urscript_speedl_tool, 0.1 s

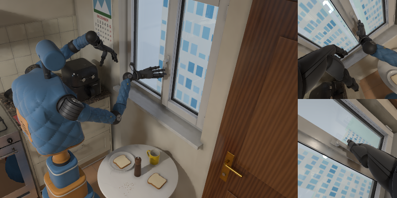R 65 816 1662, 37 -6 93, 93 11 -36, 26, tips 58 103 74, 33 138 102, 6 154 100, -21 137 104. L -236 743 1557, 0 100 0, -75 0 -66, 96, tips 17 13 122, 29 -106 123, 6 -107 125, -18 -107 121. Camera 2221, 3 55 83, 100 -5 0

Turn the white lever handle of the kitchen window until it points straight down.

speedl(in_tool([0.001, -0.074, -0.199, 0.00, 0.00, 0.00]), a=5) # right
rq_move(183) # right
set_thumb([0.000, 0.000, 0.000]) # right
set_index([0.001, 0.020, -0.009]) # right
set_middle([0.000, 0.000, 0.000]) # right
set_ring([-0.006, 0.025, -0.028]) # right
speedl(in_tool([0.010, 0.004, -0.001, 0.00, 0.00, 0.00]), a=5) # left
rq_move(0) # left
set_thumb([0.000, 0.000, 0.000]) # left
set_index([0.000, 0.000, 0.000]) # left
set_middle([0.000, 0.000, 0.000]) # left
set_ring([0.000, 0.000, 0.000]) # left
